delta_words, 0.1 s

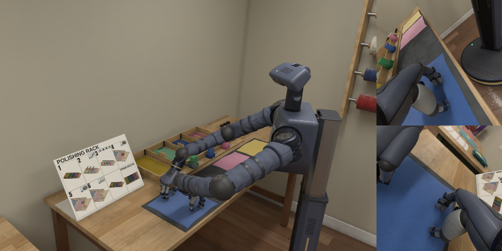R -58 994 1474, -1 100 0, -63 -1 -78, 42, tips 15 18 124, 23 76 126, 6 75 125, -10 40 66, -21 39 60. L 75 995 1368, 0 100 0, -63 0 -77, 42, tips 15 -19 124, 24 -75 125, 7 -75 125, -10 -40 66, -22 -39 59. Base. Camera 1009, 1 38 93, 100 -4 0

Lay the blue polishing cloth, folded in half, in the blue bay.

R right 1 down 5 away 1 tipaway 0 close 1t500500500i500500500m500500500r500500500l500500500 L down 4 close 1t500500500m500500500r500500500l501500499 B500500500
